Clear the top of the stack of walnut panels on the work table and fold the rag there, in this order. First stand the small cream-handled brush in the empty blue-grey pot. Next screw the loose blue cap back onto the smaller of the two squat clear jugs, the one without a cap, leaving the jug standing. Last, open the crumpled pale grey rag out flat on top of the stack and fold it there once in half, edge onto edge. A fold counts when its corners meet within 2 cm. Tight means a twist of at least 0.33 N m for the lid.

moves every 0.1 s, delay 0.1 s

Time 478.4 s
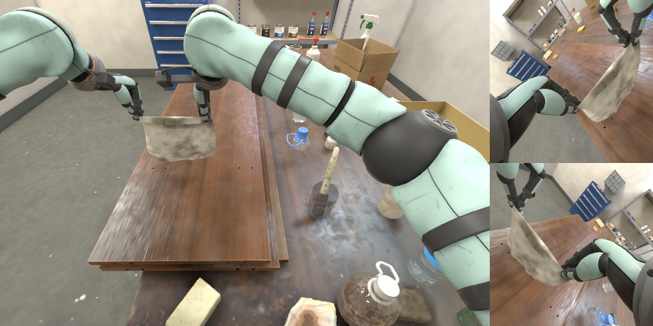C544 R480565360493600500478499598000t513534605i519542606m504541606e551541299 L442565359507600500480502402000t512460604i520457606m506461605e392538277

hold
hold
hold
hold
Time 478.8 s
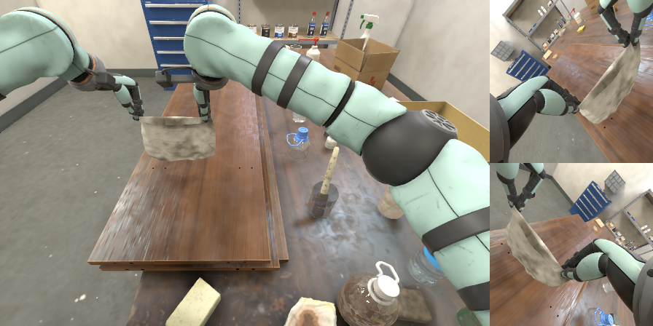C544 R480565360493600500478499598000t513534605i519542606m504541606e551541299 L442565359507600500480502402000t512460604i520457606m506461605e392538277

hold
hold
hold
hold
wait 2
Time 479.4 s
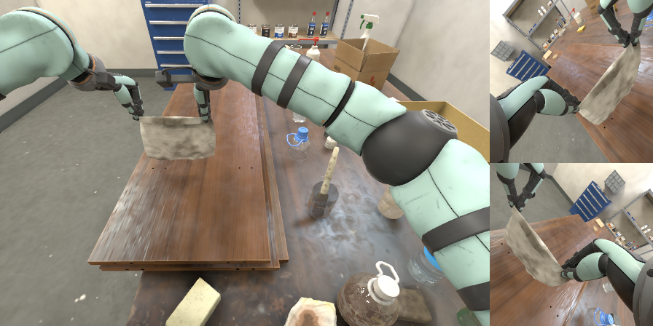C544 R480565360493600500478499598000t513534605i519542606m504541606e551541299 L442565359507600500480502402000t512460604i520457606m506461605e392538277

hold
hold
hold
hold
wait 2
